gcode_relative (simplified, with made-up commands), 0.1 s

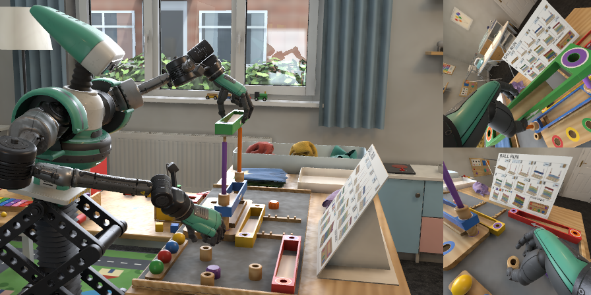R 506 -274 67, -9 52 -85, 99 17 0, 29, tips 15 16 124, 15 77 125, 6 44 74, -10 40 66, -22 40 59. L 529 57 338, -2 25 -97, -100 4 3, 45, tips 16 -18 124, 24 -78 125, 6 -78 125, -10 -43 56, -22 -42 51. Base. Camera 731 -1541 549, -14 97 -19, 99 15 1

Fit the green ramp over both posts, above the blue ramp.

T1 G91 G1 X0.2 Y0.5 Z-4.5 A0.0 B0.0 C0.0 S29.0
T2 G91 G1 X0.0 Y0.0 Z0.0 A0.0 B0.0 C0.0 S29.6
